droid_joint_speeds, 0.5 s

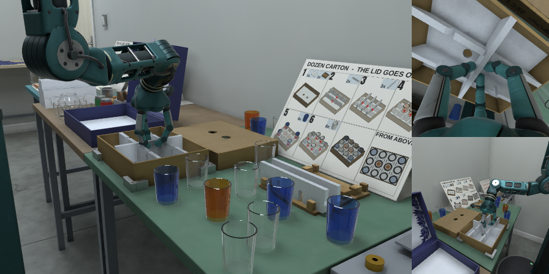R joints -6 -7 100 42 -78 105, 358 112 66, 3 7 -100, -23 -97 -8, 17, tips 0 -19 152, 14 8 151, -14 8 151. Torso joints 823. Base. Camera -238 -671 363, 69 67 -28, 70 -72 0

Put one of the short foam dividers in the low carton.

[-0.01, -0.01, 0.03, -0.01, -0.01, 0.02, 0.82, 0.000, 0.000, 0.000, 0.004, 0.001, 0.000, -0.001, -0.001, 0.001, 0.000, 0.000, 0.000, 0.000]
